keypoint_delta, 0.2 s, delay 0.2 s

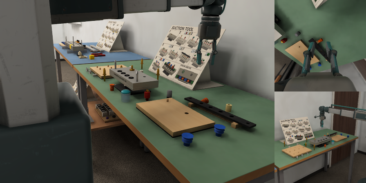R 262 153 842, 0 100 0, 100 0 -4, 35. Base. Camera 1109, 1 32 95, 100 -2 0

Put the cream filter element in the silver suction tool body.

R544561415502501507501500492
